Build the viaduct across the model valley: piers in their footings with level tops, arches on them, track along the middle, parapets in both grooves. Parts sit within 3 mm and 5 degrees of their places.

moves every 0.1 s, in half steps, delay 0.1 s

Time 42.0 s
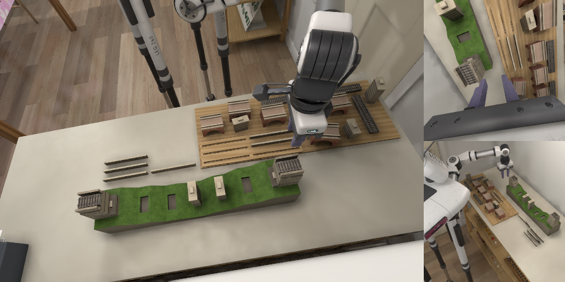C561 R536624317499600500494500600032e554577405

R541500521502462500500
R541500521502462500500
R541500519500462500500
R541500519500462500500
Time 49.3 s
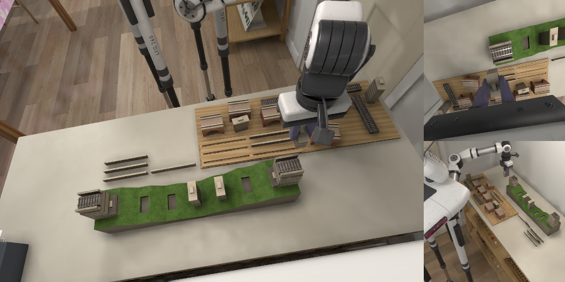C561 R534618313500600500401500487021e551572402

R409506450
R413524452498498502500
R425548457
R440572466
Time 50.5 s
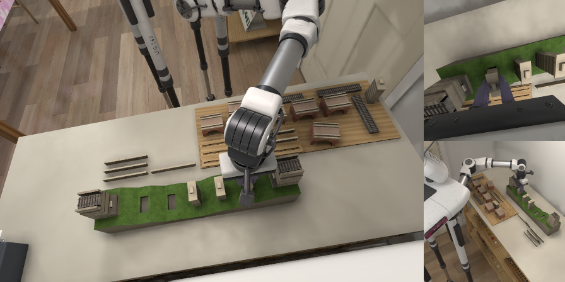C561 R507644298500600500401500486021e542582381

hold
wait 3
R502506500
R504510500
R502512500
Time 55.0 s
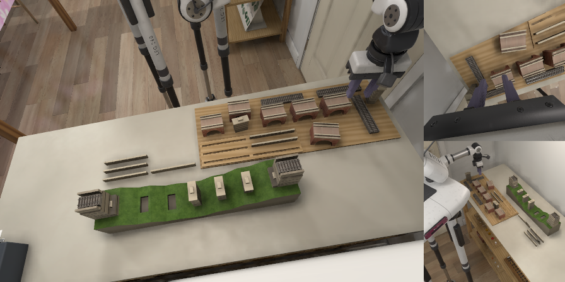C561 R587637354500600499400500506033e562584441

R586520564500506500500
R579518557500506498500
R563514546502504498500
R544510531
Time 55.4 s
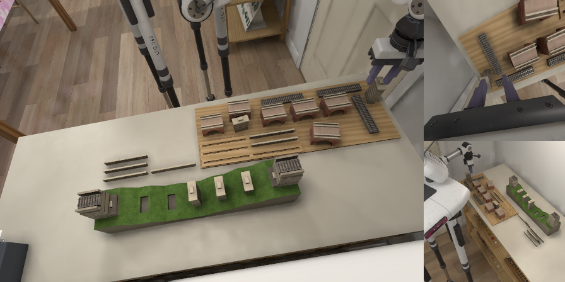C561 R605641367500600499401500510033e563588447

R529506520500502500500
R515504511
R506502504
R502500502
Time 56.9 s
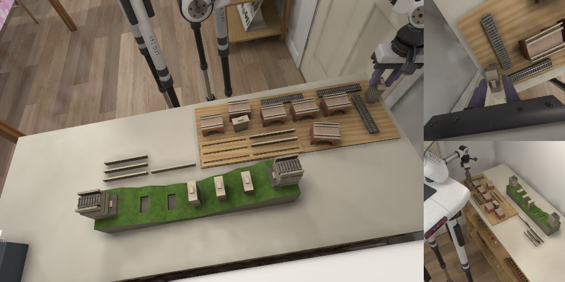C561 R611651372500600500401500511033e563594449

R500510500
R500504500
hold
R500500500
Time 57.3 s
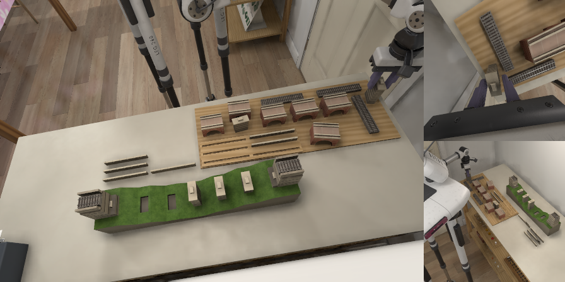C561 R611653372500600500401500512033e564595449

hold
hold
R500500500500500500495
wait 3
R500500500500500500495
hold
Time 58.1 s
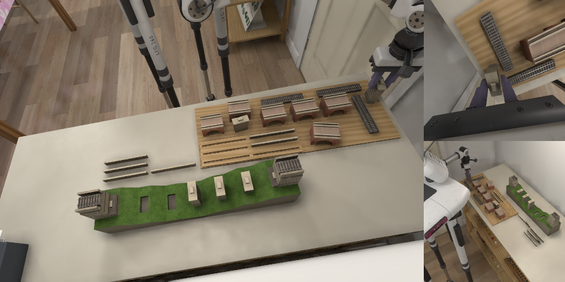C561 R611654372500600500401500511028e564595449

R500500500500500500495
hold
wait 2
R500490500500500500495
R498472498
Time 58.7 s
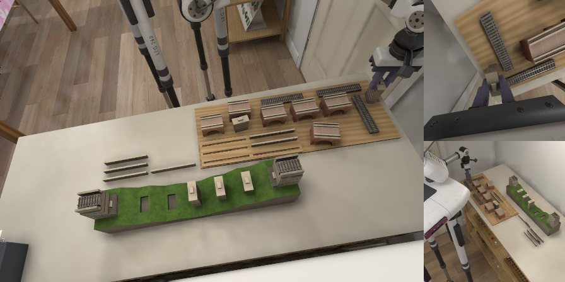C561 R611654372500600500401500512022e564595449

R488448493
R473430486
R452426475500498500500
R432434464500496500500
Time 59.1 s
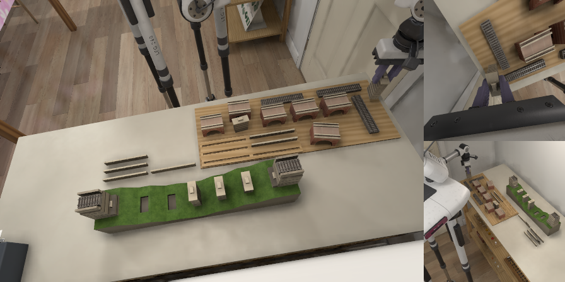C561 R608644370500600500401500511022e563590449

R417448457502496500500
R411458452500496500500
R407468450500496502500
R405476450500496502500
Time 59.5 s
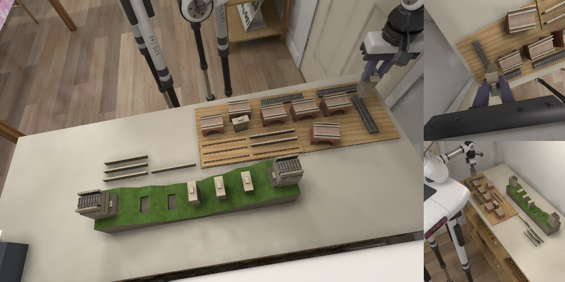C561 R592632362500600500400500508022e561582447

R403484450500496500500
R403488448500494500500
R403490448
R403494448500496502500e499492456
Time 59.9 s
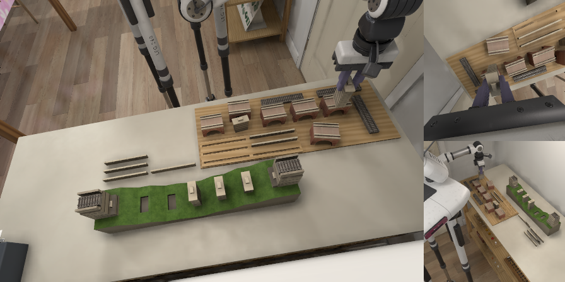C561 R571628351500600500400500505022e560578441

R403494450500496502500
R403496450500496500500
R403494448498496500500
R403496448498494500500
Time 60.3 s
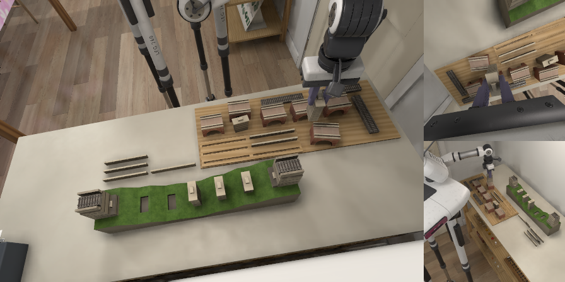C561 R551627341500600500400500502022e559575430

R403496448e490504431
R403496448500496502500e493520423
R403496448500496502500e485512423
R403494450500494500500e475494424
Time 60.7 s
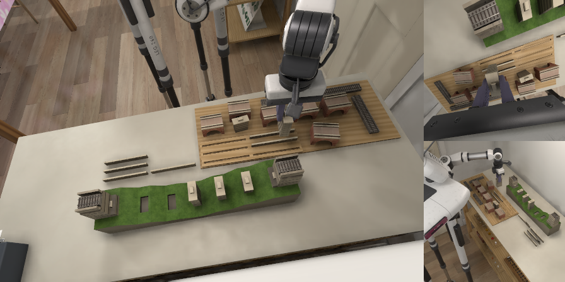C561 R530626330500600500400500499022e557575416

R401494450
R403494448500496500500
R403496448500496502500
R403494448498496502500
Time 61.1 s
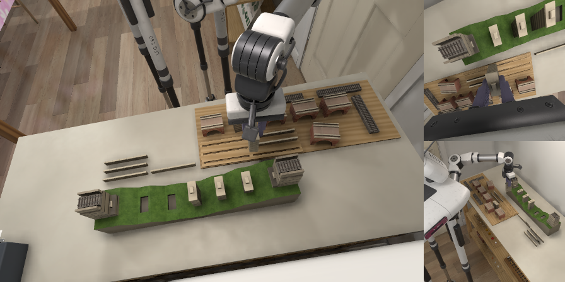C561 R510625319500600501400500495022e550574399

R403494450498496500500e455518417
R403494450498494500500e451524417
R403498448500494500500
R403496448500496500500
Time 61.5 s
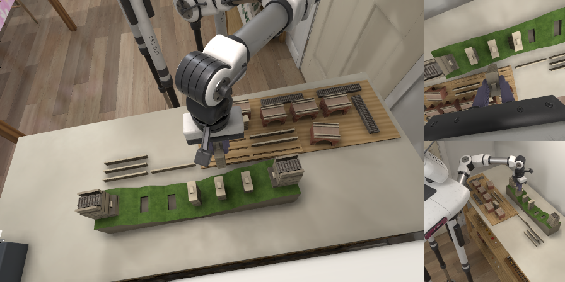C561 R489624309500600500400500492022e540576382

R401496450498496502500
R401502450498496502500
R407516450500496500500
R415536452500496500500
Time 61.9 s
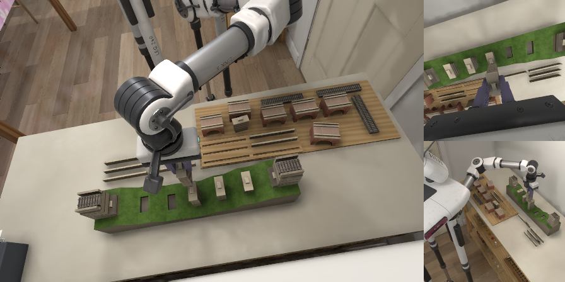C561 R468624298500600500401500488022e525575368

R436556466
R469572482
R492570494
R500554500
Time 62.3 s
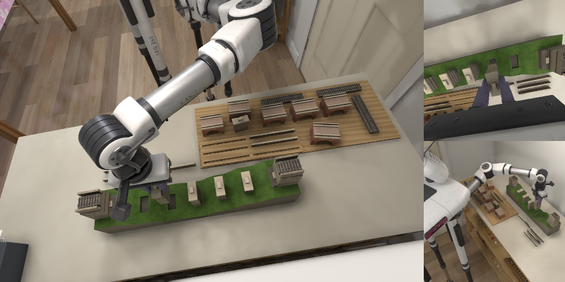C561 R455635291500600501401500486022e514581359

R500532500
R502516500
R502506500500498500500
R500502500
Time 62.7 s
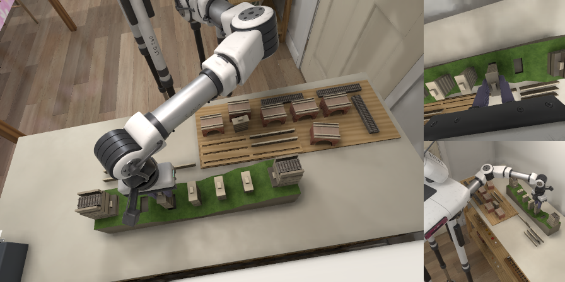C561 R455643291500600500401500487022e515585358

hold
R500500500
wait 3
R502508500498500500500
R504514502496502500500
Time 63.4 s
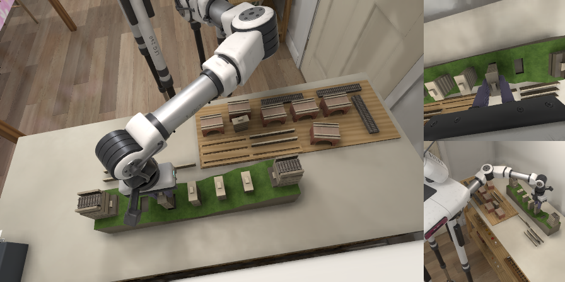C561 R455643291500600500401500486022e515585358

R504514502
R502510500
R500510500
R500510500
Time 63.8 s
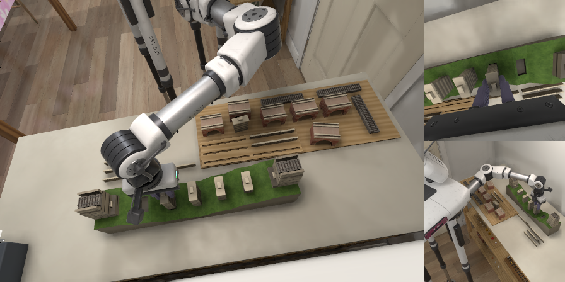C561 R455646291500600498401500487022e516586359

R500512500
R500512500
R500510500
hold
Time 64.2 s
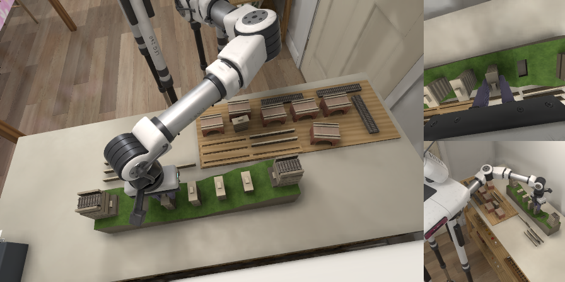C561 R455649291500600499401500486022e517587359

R500502500
hold
hold
R500502500500500500514
R500502500500500500511
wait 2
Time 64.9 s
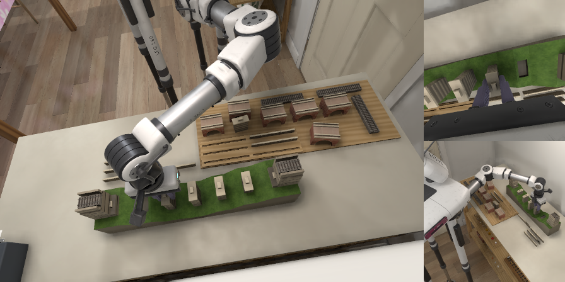C561 R455649291500600499401500487022e517587359

hold
hold
R500490500
R500472500
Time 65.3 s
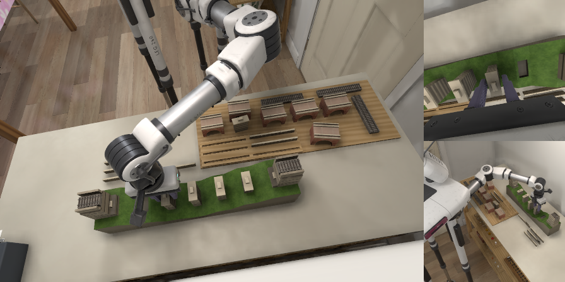C561 R455649291500600499401500487033e517587359

R504450504500502500500
R511434515500508500500
R522438527500520500500
R533462542500530500500
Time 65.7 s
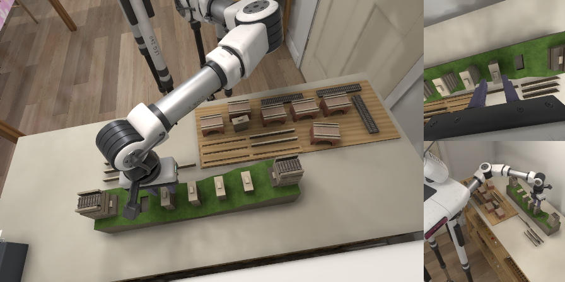C561 R457638293500600498400500491033e517583360

R541486551500536498500
R543500553500538498500
R543508553502538500500
R543512553502538500500
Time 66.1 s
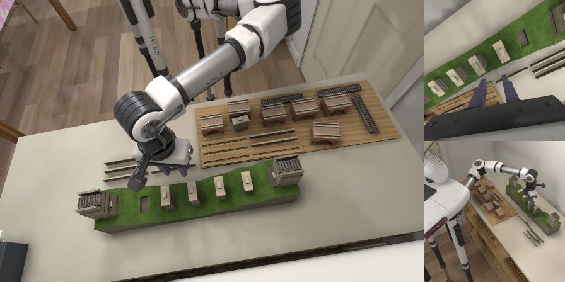C561 R465635303500600498401500517033e527580368

R543514553502538498500
R541514553500538498500
R541516553502538500500
R543516553502538500500e547524545
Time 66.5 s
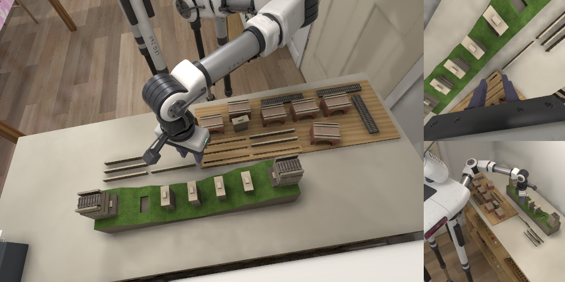C561 R474638314500600498410501544033e538582377

R543514553502538500500
R543514551500538498500
R543516551500538498500
R543514553502536498500
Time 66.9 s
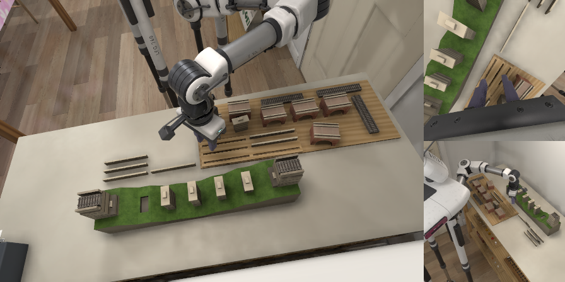C561 R482641324499600499423501564033e548586387

R543514555502536500500
R543514553502538500500
R543516553502538498500
R543516553502538498500
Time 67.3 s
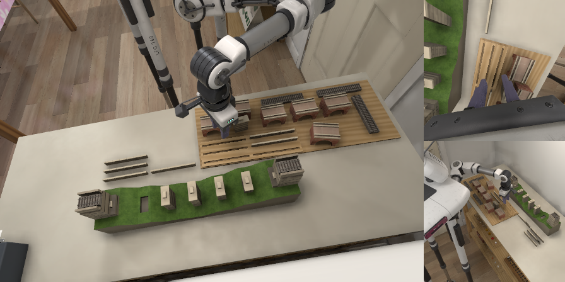C561 R492644336499600499447500585033e556590399

R539514551502536498500
R535512544502532500500
R530510536502526500500
R522508525500518500500
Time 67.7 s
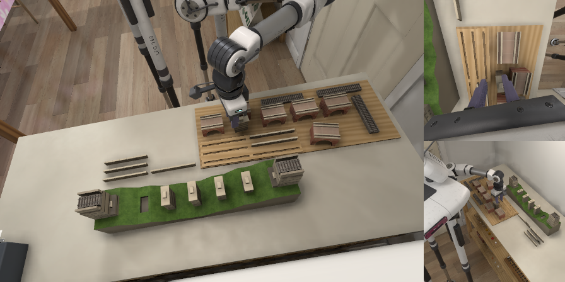C561 R500647346500600500470500595033e561594412

R513504517500512498500
R507502508
R504500504502502500500
hold
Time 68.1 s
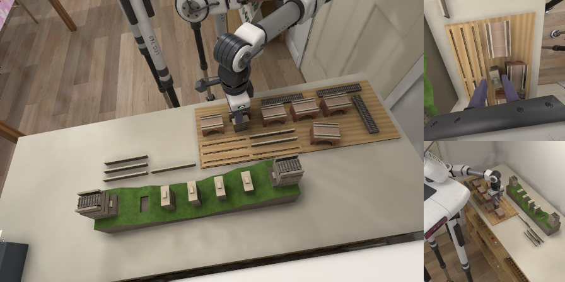C561 R503648350500600500477500597033e563595417

R500500500500500500500
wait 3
R500500500500500500495
hold
hold
R500500500500500500505
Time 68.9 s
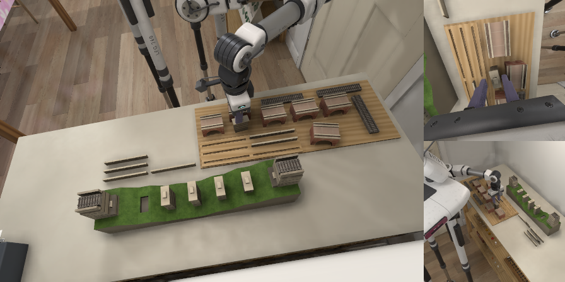C561 R503648350500600500477500597033e563595417

hold
hold
R500506500
R500516500
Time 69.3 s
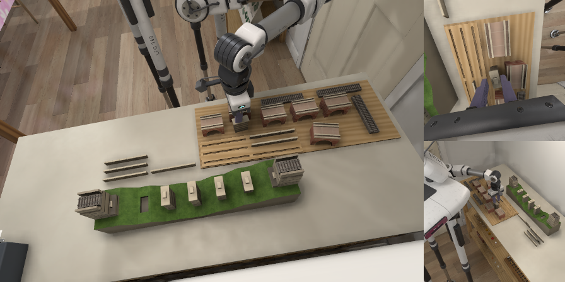C561 R503648350500600500477500597028e563595417

R500524500500498500500
R500530500
R500530500
R500524500
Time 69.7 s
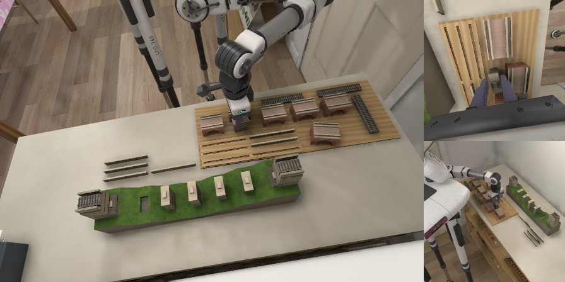C561 R503653350500600500477500597028e563597417

R500516500
R500510500
R500506500
R500504500
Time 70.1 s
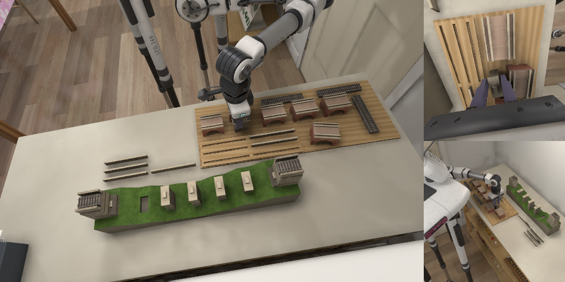C561 R503656350500600500476500597028e563599417

hold
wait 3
R500500500500500500495
hold
hold
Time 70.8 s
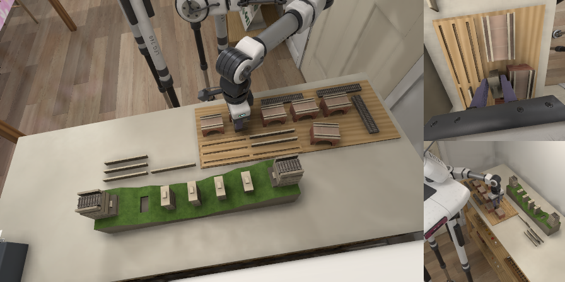C561 R503657350500600500477500597027e563600417

R500500500500500500495
hold
hold
R500488500
R498470500
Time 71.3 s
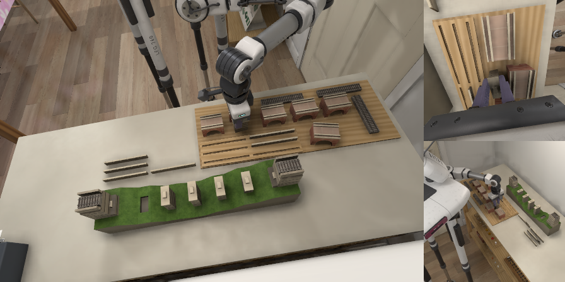C561 R503657350500600500477500597022e563600417

R492444494500496500500
R483424483500490500505
R468416468500480500500
R453422455500470500500
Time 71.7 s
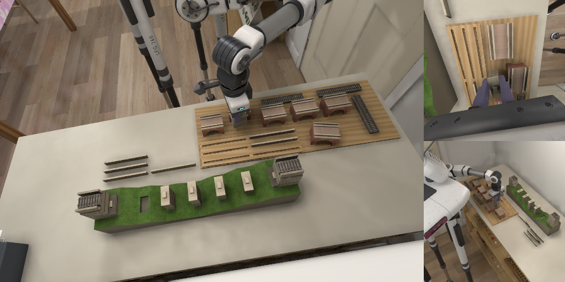C561 R501646348500600500473500596021e562594415

R443436444500464500500
R440450440500462500500
R440464438498460502500e457468427
R440474438498460502500e454476429
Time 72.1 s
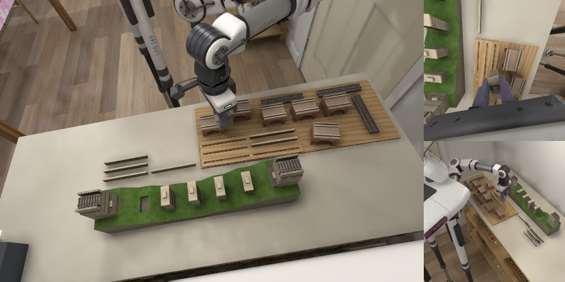C561 R490632337500600501451500587021e554583400

R440480440500460500500
R440484440500460500500
R438488440498462500500
R440490438498462502500
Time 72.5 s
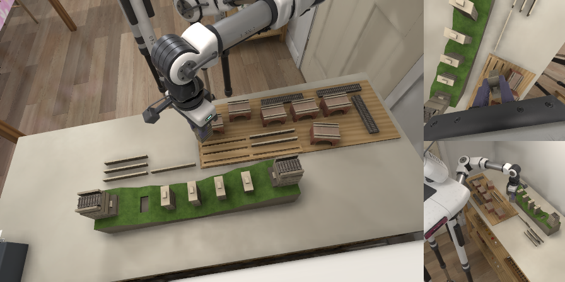C561 R477627325500600501427499569021e543577385

R440492438498460502500
R440494440498460500500
R440494440498460500500
R440496438498462500500
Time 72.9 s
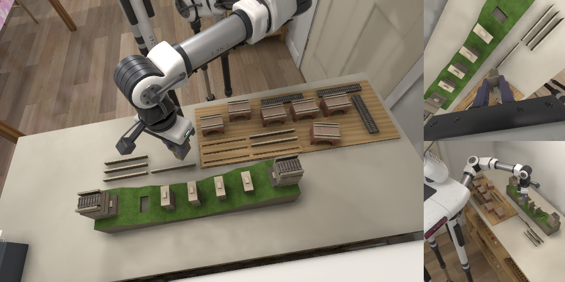C561 R465626312500600500411500545021e530574373

R440500438500462500500
R440506440500460500500
R440512440498460502500
R440522438498460502500
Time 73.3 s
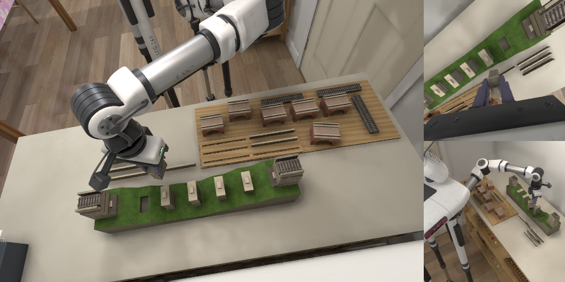C561 R452626299500600501402500517021e515573363

R446536442498464500500
R455554453500470500500
R468558466500480500500
R483552481498488500500
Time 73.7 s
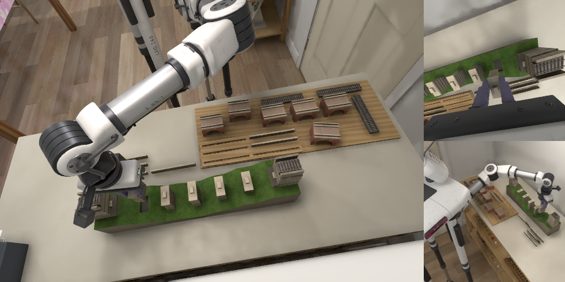C561 R440633288500600501400500491021e501578355

R494534494
R500518500
R502508500
hold
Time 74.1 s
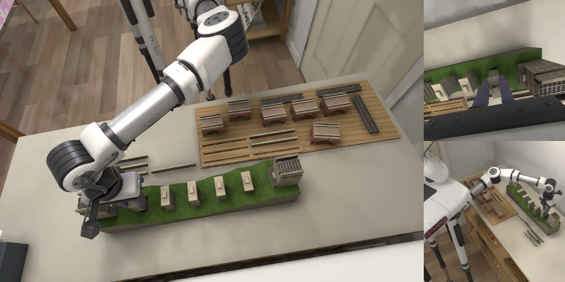C561 R438641285500600500401500486021e498582353

R500502500
hold
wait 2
R502506502
R504512502502500500500
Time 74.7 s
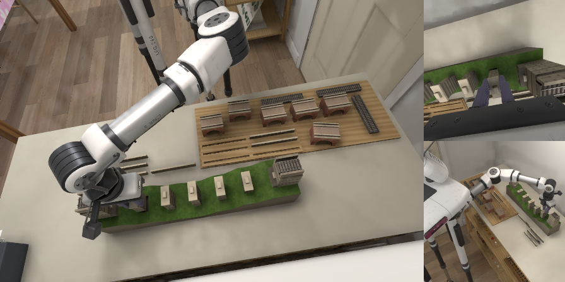C561 R438642285500600500401500486021e498582353

R504514500
R502510500
R500510500
R500510500
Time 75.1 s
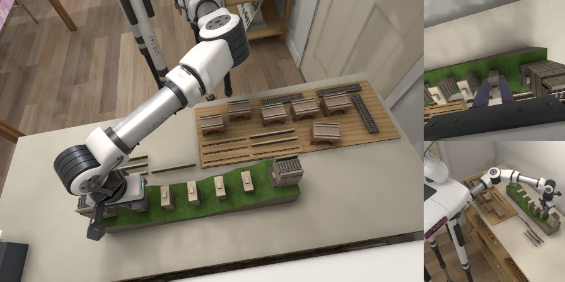C561 R438644285500600501401500486021e499583352

R500512500
R500512500
R500510500
R500506500
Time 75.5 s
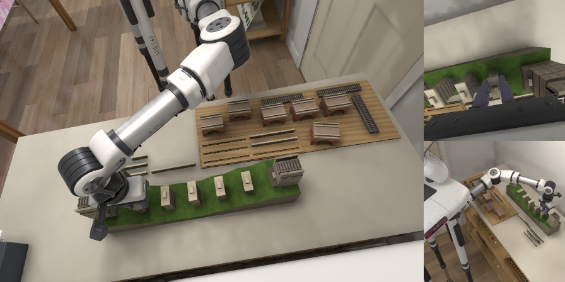C561 R438647285500600500401500486021e499584352

hold
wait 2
R500502500500498500515
R500502500500498500512
hold
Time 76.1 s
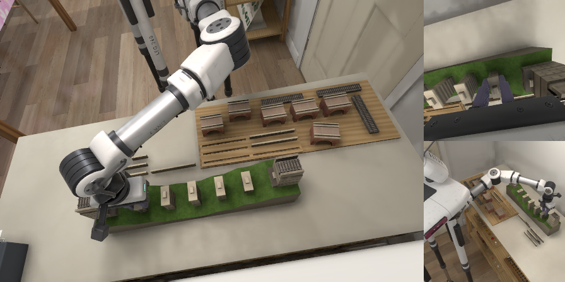C561 R438647285500600501401500485021e499585352

hold
hold
hold
R500488500
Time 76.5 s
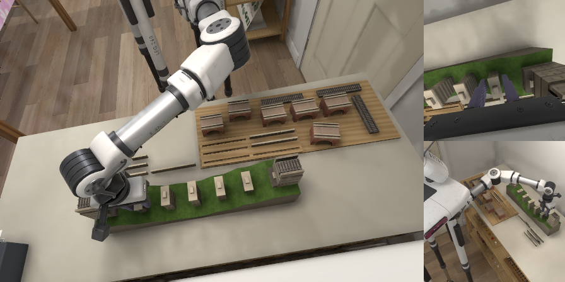C561 R438647285500600501401500485033e499585352

R500470500
R510450507500506500500
R527438520500512500500
R554446535500520498500
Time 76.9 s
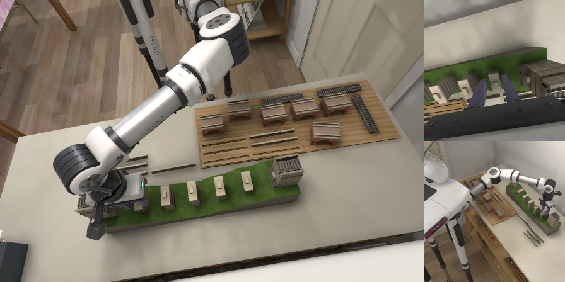C561 R439642286500600501401500487033e499582353

R579470551500530498500
R592494560500536500500
R596508562500538500500
R596516562502538500500
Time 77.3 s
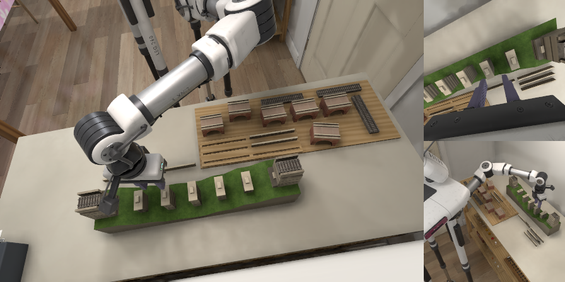C561 R454634295501600500400501506033e515576361

R596518562502538500500
R596518562502538500500
R596518562502538498500
R596516562502538498500
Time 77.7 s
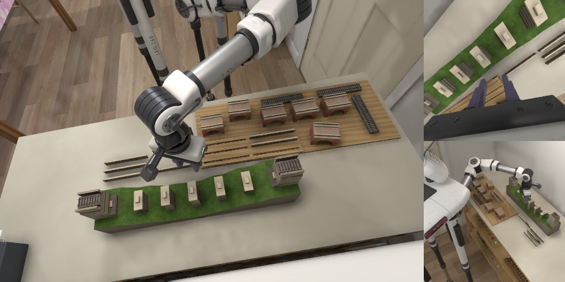C561 R474638308500600500406500533033e535577375

R596516562502536500500
R596516562502536500500
R596518562502538500500
R594518562500538498500
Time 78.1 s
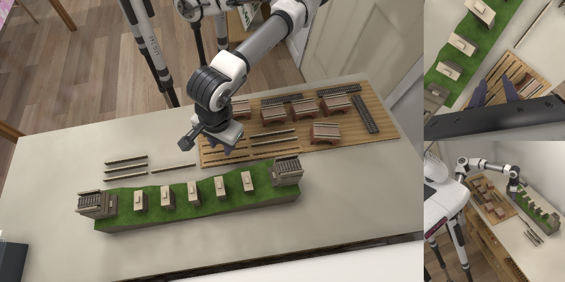C561 R494641321500600500418500558033e550580393

R594516562500536498500
R594516562502536500500
R596516562502538500500
R596516562502538500500
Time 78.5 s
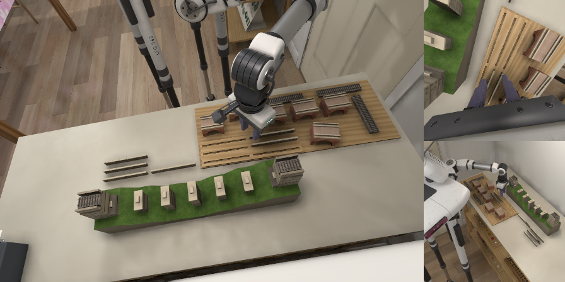C561 R514644334500600500437500578033e559585413

R594516562502538500500
R594516562500536498500
R594516562500536498500e508532591
R590514560502536500500
